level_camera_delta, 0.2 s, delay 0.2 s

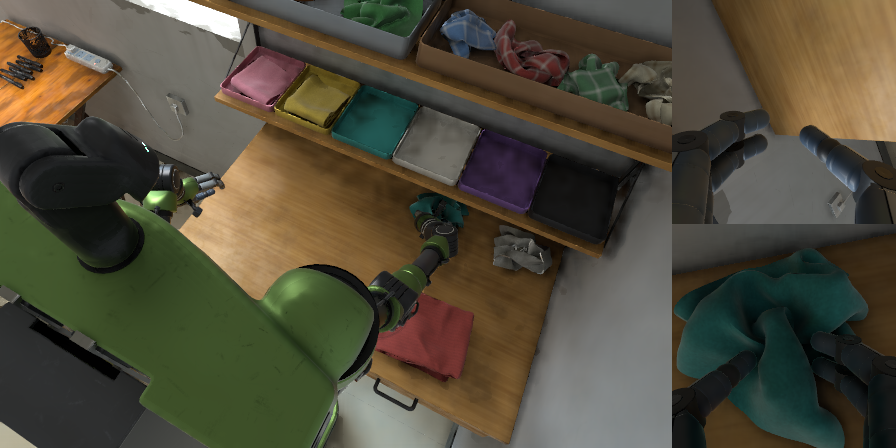R 343 1220 727, 39 73 56, 83 0 -56, 44, tips 0 -31 146, 12 30 147, -12 30 147. L -344 1045 728, 52 64 57, -66 72 -21, 25, tips 0 21 145, 12 -20 146, -12 -20 146. Base. Camera 2017, 1 86 50, 100 -1 0

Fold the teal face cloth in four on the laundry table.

R500500500500500500482t500510500i500490500m500491500 L500500500500500500501t500501500i500500500m500500500
